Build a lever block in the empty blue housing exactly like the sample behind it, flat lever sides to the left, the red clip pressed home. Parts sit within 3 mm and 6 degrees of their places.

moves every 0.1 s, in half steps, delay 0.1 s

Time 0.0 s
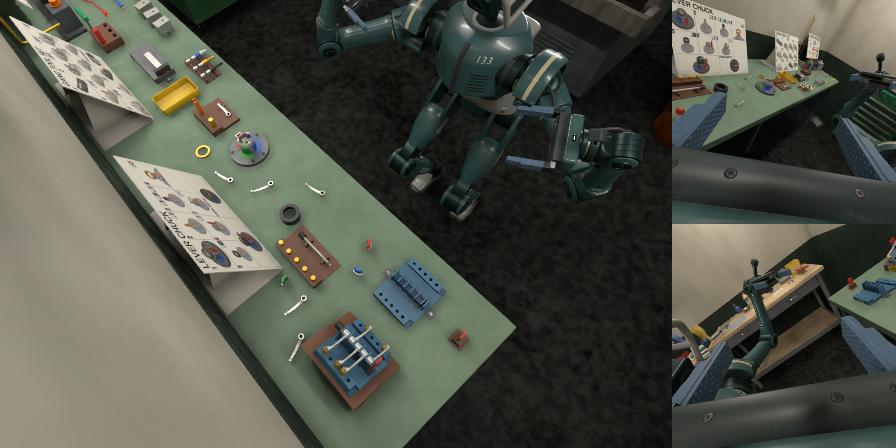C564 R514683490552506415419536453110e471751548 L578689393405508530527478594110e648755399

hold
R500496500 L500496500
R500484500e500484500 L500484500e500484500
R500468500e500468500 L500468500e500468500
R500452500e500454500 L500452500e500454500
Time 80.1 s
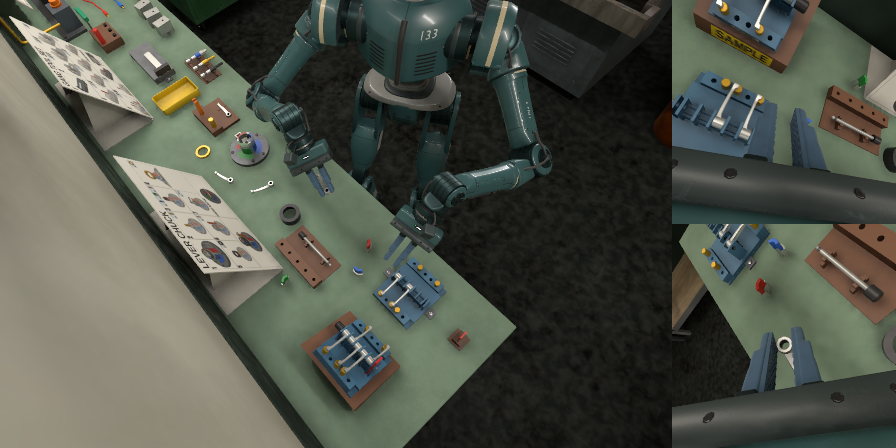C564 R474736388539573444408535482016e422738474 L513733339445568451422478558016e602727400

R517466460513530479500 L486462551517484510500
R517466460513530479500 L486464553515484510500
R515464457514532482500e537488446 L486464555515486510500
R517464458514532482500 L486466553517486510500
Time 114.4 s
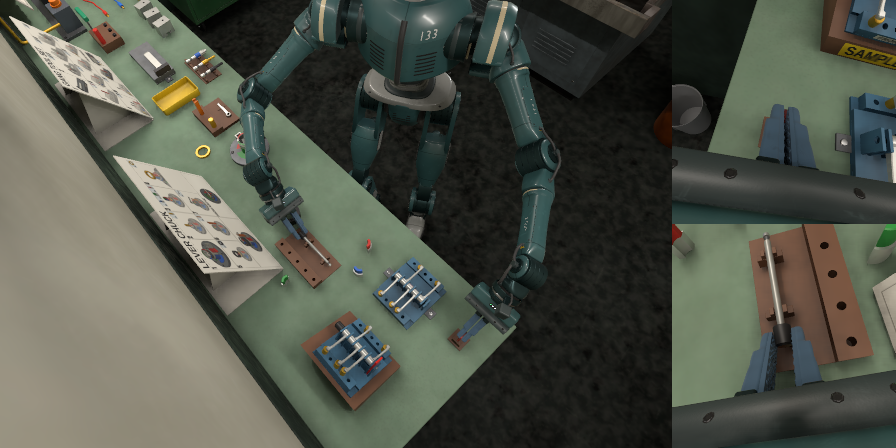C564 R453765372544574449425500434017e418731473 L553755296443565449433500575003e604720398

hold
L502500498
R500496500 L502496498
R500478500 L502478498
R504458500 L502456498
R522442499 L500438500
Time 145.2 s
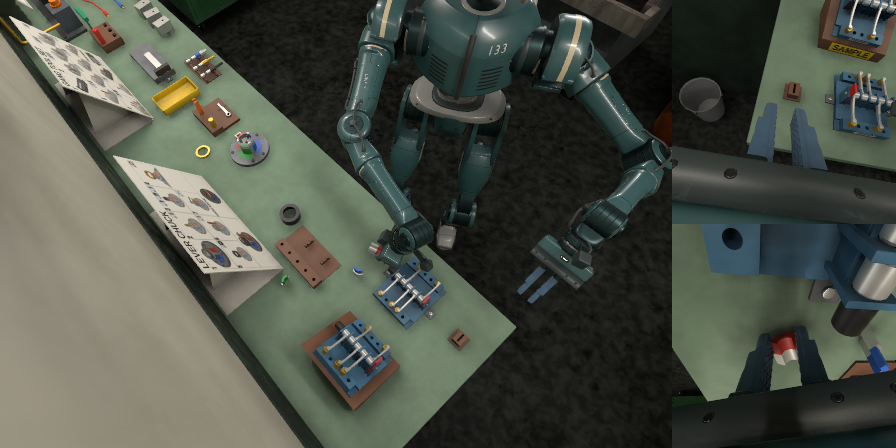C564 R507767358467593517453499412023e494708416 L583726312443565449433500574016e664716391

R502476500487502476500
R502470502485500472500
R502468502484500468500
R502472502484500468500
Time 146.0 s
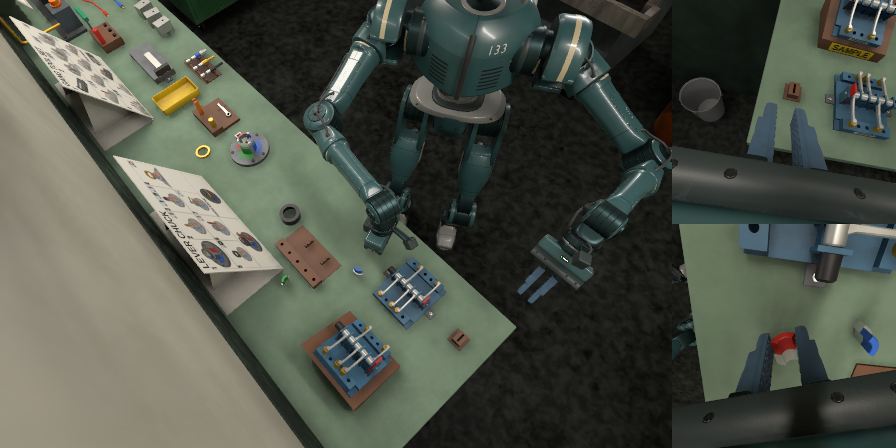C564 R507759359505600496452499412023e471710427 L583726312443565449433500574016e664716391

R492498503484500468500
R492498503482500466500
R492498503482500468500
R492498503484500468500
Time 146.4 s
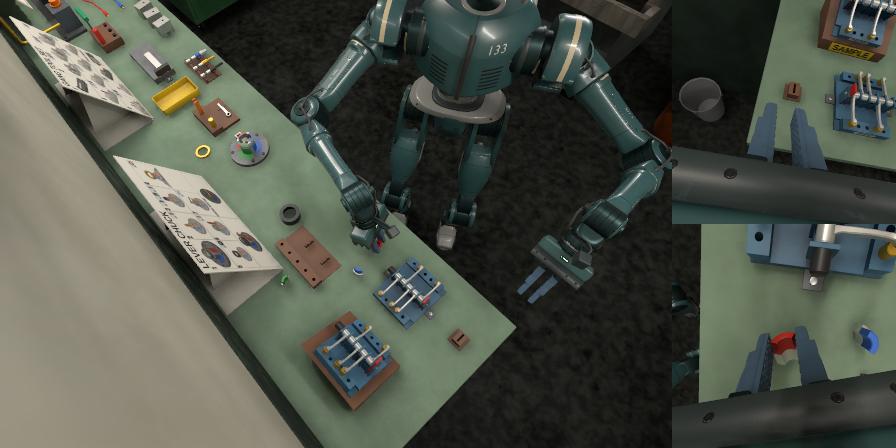C564 R506758359528594484452499412023e462715436 L583726312443565449433500574016e664716391

R494496503484500468500
R494496503482500468500
R492494503482500468500
R490494503484500468500
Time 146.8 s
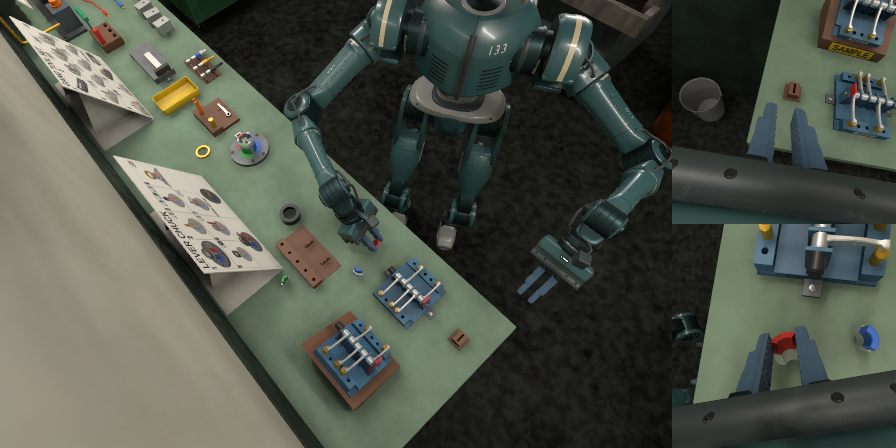C564 R505757360549583472452499412023e457721446 L583726312443565449433500574016e664716391

R492494503484500468500
R492494503482500468500
R490494503482500468500
R489494505484500468500
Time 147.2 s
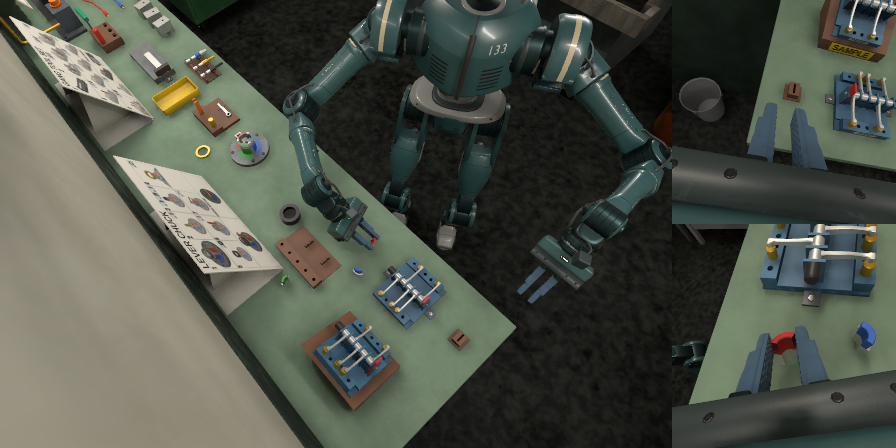C564 R503756360567565463452499412023e455727454 L583726312443565449433500574016e664716391

R489496505485502470500
R492500503485502472500
R494512503490500481500
R498522502495498491500
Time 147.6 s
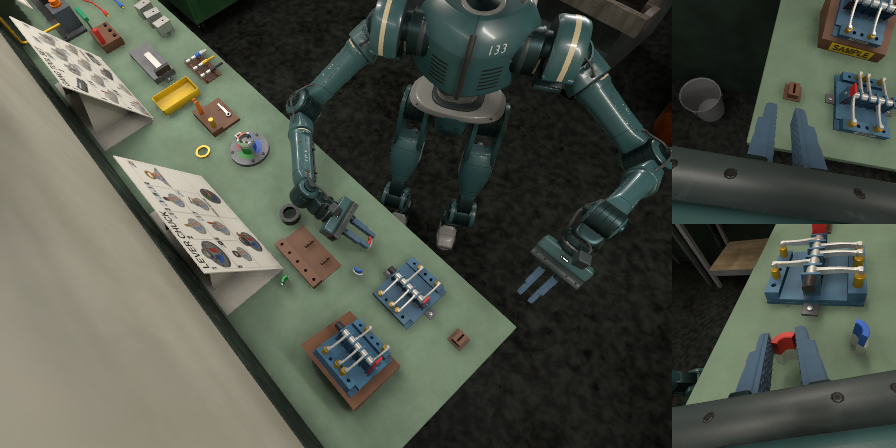C564 R501756361578544456451500413023e456734460 L583726312443565449433500574016e664716391

R500518500498500498500
hold
hold
hold
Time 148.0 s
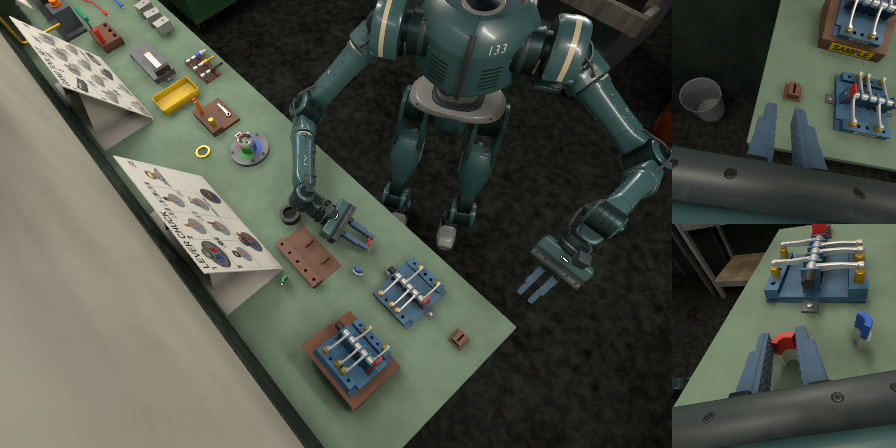C564 R500759361580540455451500413023e457736461 L583726312443565449433500574016e664716391

hold
R500502500
R498506500
R500508500
R500506500
R500504500
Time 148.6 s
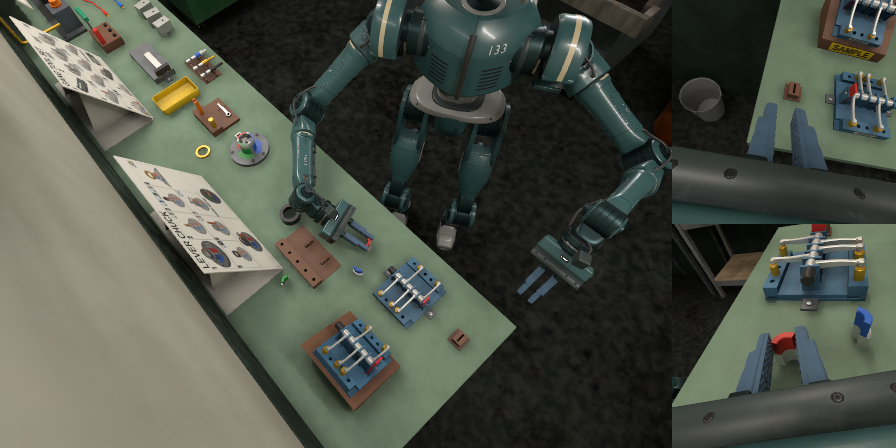C564 R500760361580540455451500413023e458736461 L583726312443565449433500574016e664716391

R500504500
hold
R502502500
R502502500
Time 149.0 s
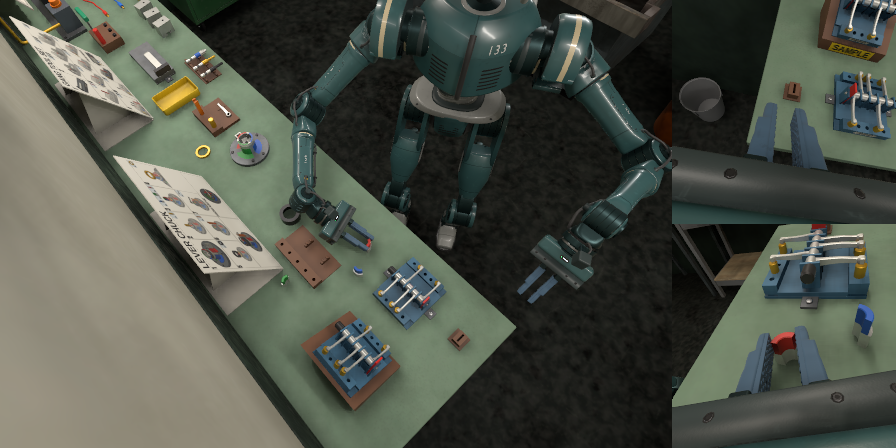C564 R500761361580540455451500413023e458737461 L583726312443565449433500574016e664716391

R500504500
R500506500
R500500500
hold
hold
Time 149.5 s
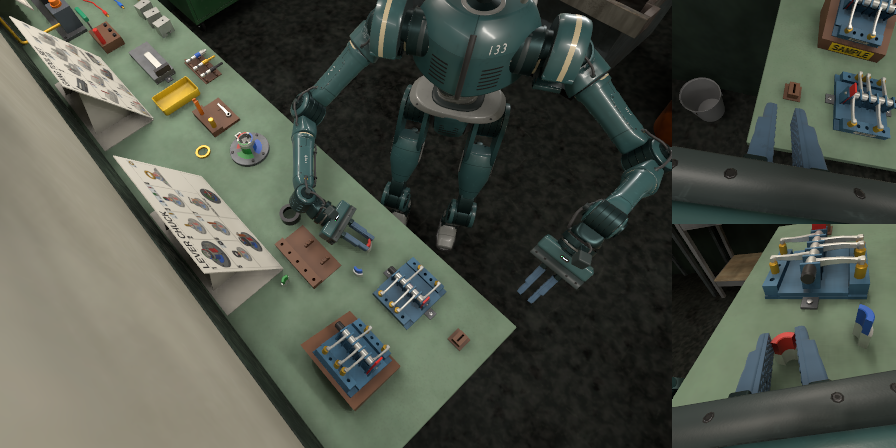C564 R500761361580540455451500413023e458737461 L583726312443565449433500574016e664716391

hold
hold
hold
R500500500500500500519
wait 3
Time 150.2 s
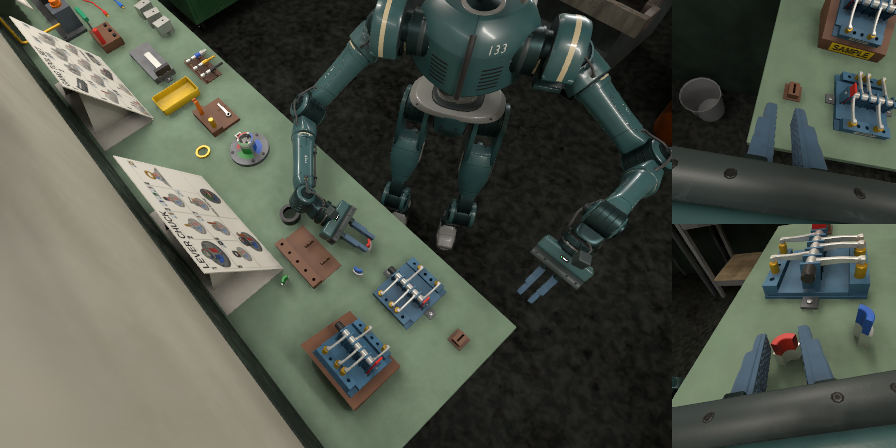C564 R500761361580540455451500413034e458737461 L583726312443565449433500574016e664716391

hold
hold
R498494502
R489478507
R481460510
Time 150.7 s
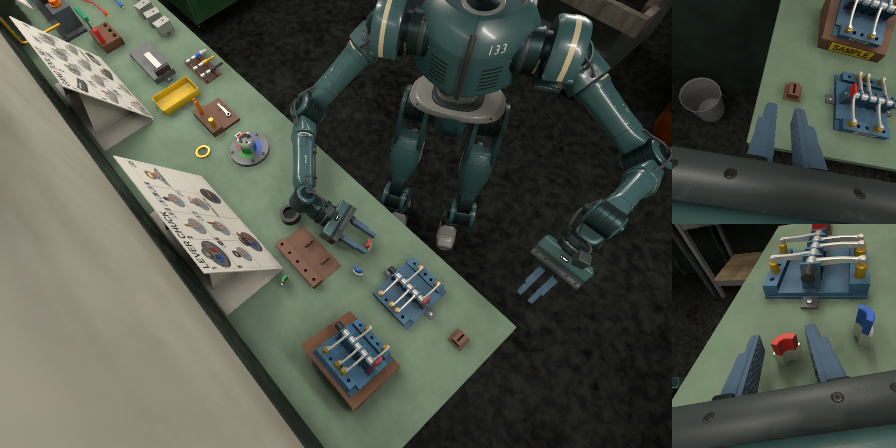C564 R500760361580540455451500413042e458737461 L583726312443565449433500574016e664716391

R476450513502500502500
R474442517504498504500
R463434520505500509500
R459428523507500513500
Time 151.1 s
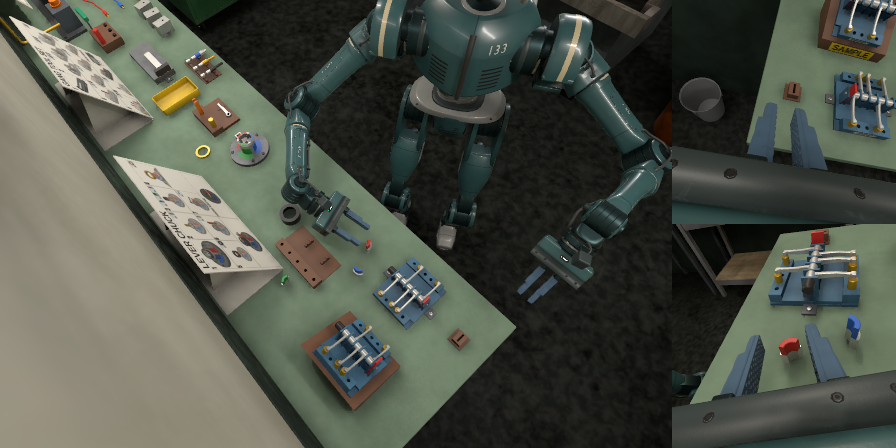C564 R495749365579542456451500413042e452730464 L583726312443565449433500574016e664716391

R461434522507500513500
R468444516507500511500
R477460511505500509500
R485474506503498506500
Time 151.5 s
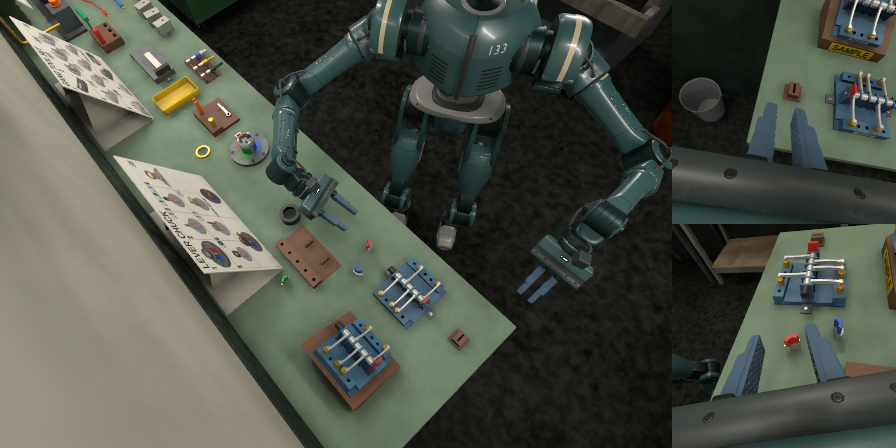C564 R488737369575550458451500413042e448723465 L583726312443565449433500574016e664716391

R494488503
hold
hold
hold
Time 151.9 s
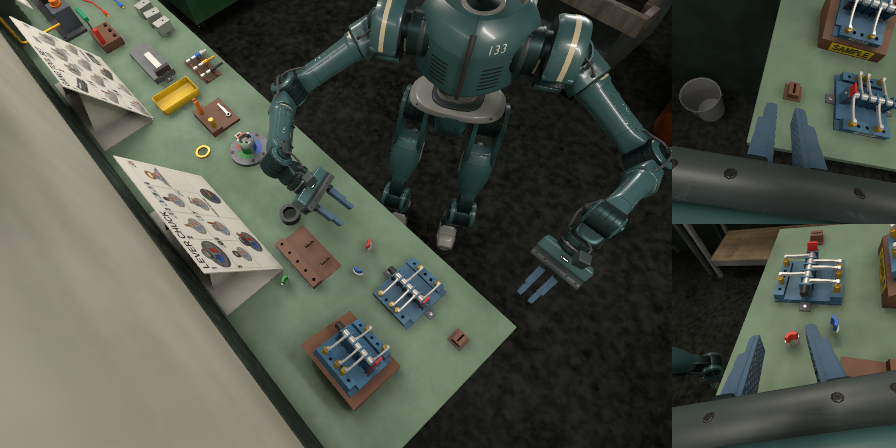C564 R486733369574553459451500413042e447720465 L583726312443565449433500574016e664716391

hold
hold
hold
hold
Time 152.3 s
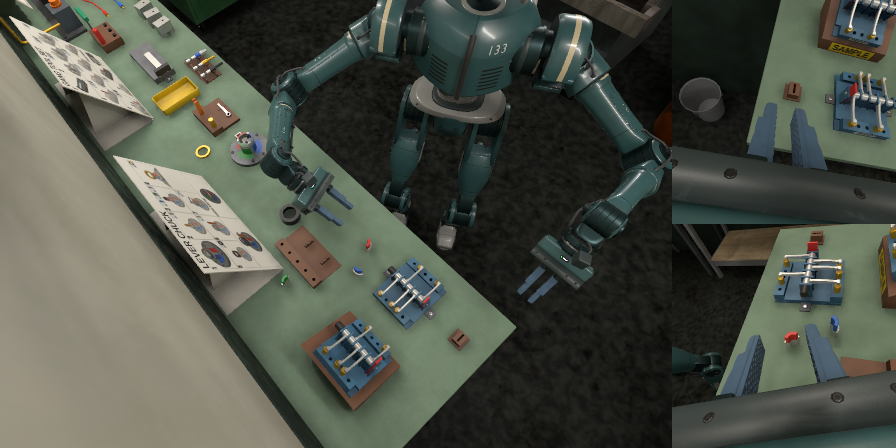C564 R486733369574553459452500413042e447720465 L583726312443565449433500574016e664716391

hold
hold
hold
hold
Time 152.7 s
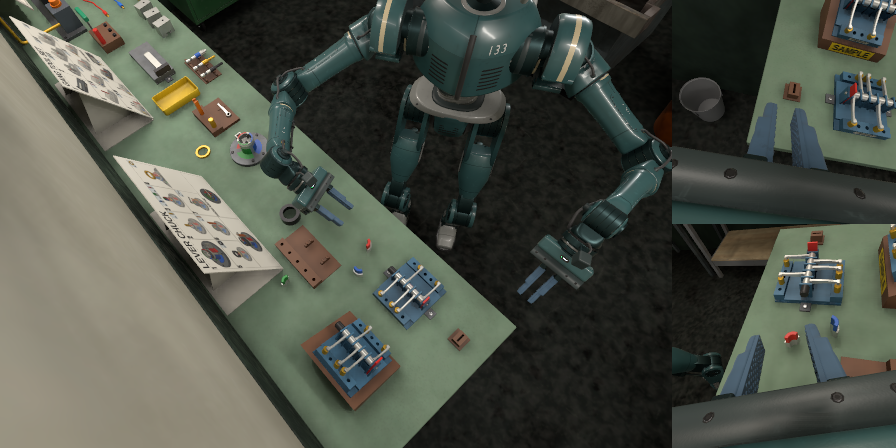C564 R486733369574553459452500413042e447720465 L583726312443565449433500574016e664716391

done
